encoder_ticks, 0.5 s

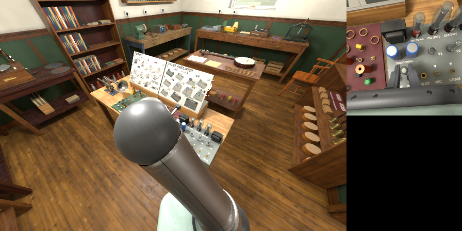R joints -76 31 -51 120 -10 27 77, 484 175 138, 41 -30 -86, -60 -80 -1, 17. Torso joints 505. Head 5 46. Camera 13 157 718, 70 6 -72, 8 -100 0
1184,2406,1473,3417,1940,2353,2926,17,505,2100,2569

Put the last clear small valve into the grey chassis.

1194,2398,1404,3499,1948,2339,2977,10,505,2099,2569
